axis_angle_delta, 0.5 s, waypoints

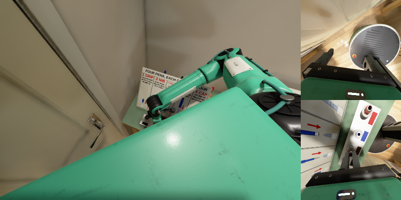R 348 -184 885, -3 -6 -100, -95 31 1, 11. L 130 289 646, 0 0 -100, 0 -100 0, 110. Base. Head -26 60. Camera 112 -29 1619, 45 -22 -87, -43 -90 0

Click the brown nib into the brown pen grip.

right position: 0.0 -0.1 0.3; rotation: -0.84 -0.51 -0.20 0.1; gripper: 2.3
left position: 0.0 0.0 0.0
base: 0.0 0.0 0.0
